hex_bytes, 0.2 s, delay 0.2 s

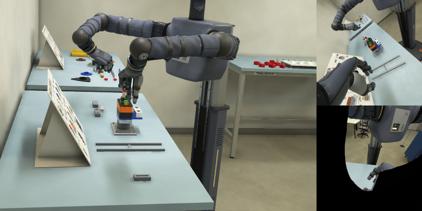R -233 429 2142, 1 87 49, 100 1 -5, 15, tips 15 26 124, 15 68 125, 6 44 74, -10 41 66, -22 39 59. L -59 403 1537, 0 100 0, 30 0 -96, 26, tips 14 -26 124, 24 -67 125, 6 -67 125, -10 -40 66, -22 -39 60. Base. Camera 1490, 2 27 96, 100 -8 0

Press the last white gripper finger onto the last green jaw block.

6B7800A40800800800D83800800800800800800800800800800800800800800800800800800800800800B9E800800800800800800800800800800800800800800800800800800
